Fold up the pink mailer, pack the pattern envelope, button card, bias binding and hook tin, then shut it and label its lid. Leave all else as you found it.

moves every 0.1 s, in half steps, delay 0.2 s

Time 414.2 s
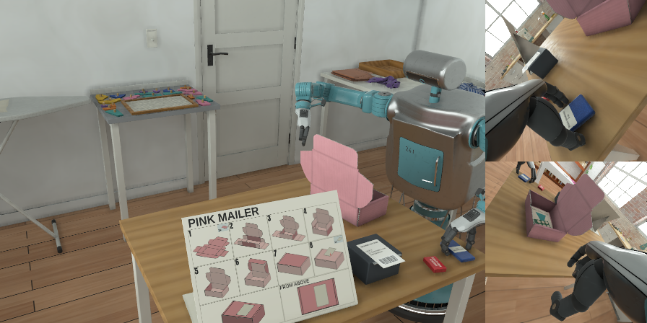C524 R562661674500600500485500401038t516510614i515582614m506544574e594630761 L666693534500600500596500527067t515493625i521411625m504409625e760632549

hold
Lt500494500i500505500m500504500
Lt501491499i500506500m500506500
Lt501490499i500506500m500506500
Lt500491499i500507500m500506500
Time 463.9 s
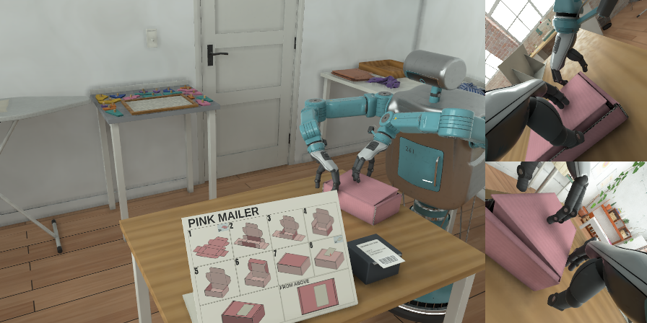C524 R575681608491598484558492419062t515508625i521585625m504585625e576636704 L611672618498600498578502563061t516491624i521415626m504414626e663605572

L502514502505500492500
hold
hold
R494488494t500503500i500496500m500497500 L500486500t500496500i500504500m500504499e504486502
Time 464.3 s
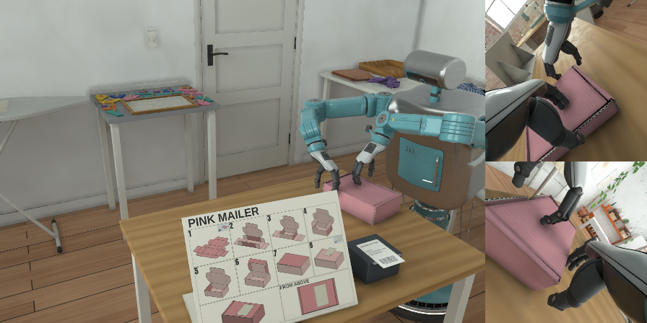C524 R575681608491598484558492419062t515508625i521585625m504585625e576636704 L612674619508600506577490563061t515492624i521415625m504416625e664608570

R488474495t500508500i500491500m500491500 L500468496t500491500i500510500m500509500e512476497
R482450507500502500500t500511500i500488500m500488500 L505446484500502504500t500488500i500513500m500512500
R480430525500504500500t500511500i500488500m500488500 L516436469498506506500t500488500i500512500m500512500
R483430553500510498500t500510500i500488500m500488500e495462552 L532448440495510510500t500490500i500507500m500505500
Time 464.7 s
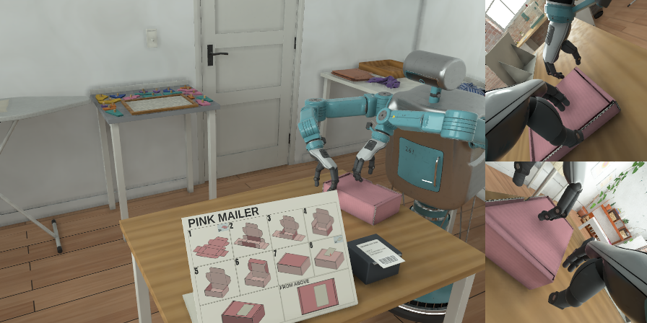C524 R573677608491598484558492419052t515513625i521579625m504580625e576635703 L612670618508599506577490563050t515487624i521421625m504423625e665605570

R489440579502518496500t500510500i500488500m500488500 L543466415493514514500t500496500i500504500m500504500
R498462596506526494500t500510500i500488500m500488500 L550480403493516518500t500497500i500503500
R507480606506530494500t500511500i500495500m500495500 L550484401493516518500t500501500i500501500m500501500e623514422
R511490610506532494500t500505500i500496500m500495500 L550486401493516518500t500494499i500504499m500502499e636522431
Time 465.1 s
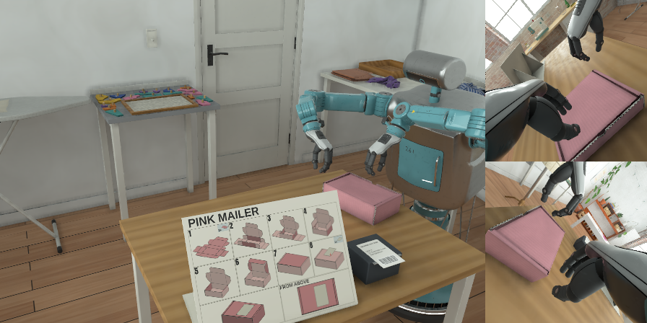C524 R570663621491599485549492413025t515525625i521564625m504565625e576628713 L619660604499600502583500556031t516476624i521430625m505431625e678601559

R511492610505532492500t500505500 L550486401493518518500t500498500i500501500m500501500e645534444
R511492610507532491500t500502499i500497499 L550488401491516517500t500496500i500502500m500501500
R511494610507532491500t501508498i500494499m500497499 L550488401491516517500t500492498i500505499m500503499
R511494610505534492500t500502500i501500500m500500499 L550488399493516518500t499500500i500500501m500499500
